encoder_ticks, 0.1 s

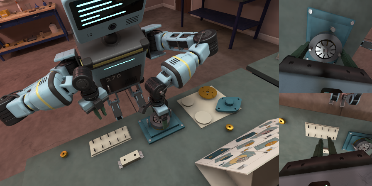R joints 128 46 -79 128 -74 100 -119, 378 -175 173, 0 0 -100, -38 93 0, 16. L joints 132 25 -106 110 98 -76 172, 444 75 59, 0 0 -100, -100 0 0, 99. Torso joints 385. Base. Camera 883 -104 676, -72 18 -67, 37 91 -16
3503,2574,1147,3503,1206,3180,699,16,3544,2333,838,3300,3159,1180,4008,99,385,0,0,2048

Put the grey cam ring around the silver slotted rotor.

3503,2574,1147,3503,1206,3180,699,16,3544,2333,838,3300,3159,1180,4008,110,385,0,0,2048
